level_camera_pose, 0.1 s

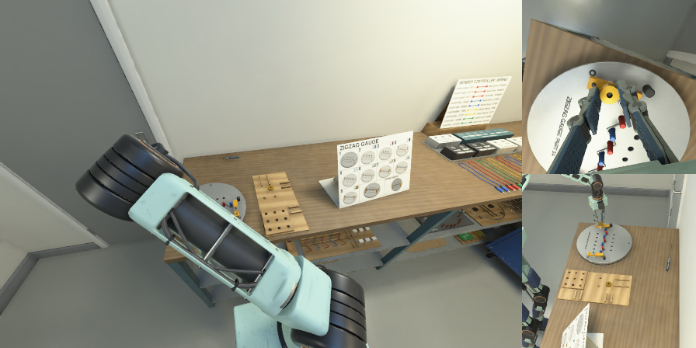R -344 627 422, -1 100 -1, -72 0 70, 27. Base. Camera 694, 0 69 72, 100 0 0
R414657356499600499428500570027 B500500500

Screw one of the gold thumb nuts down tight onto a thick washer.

R414656357499600501457498590015
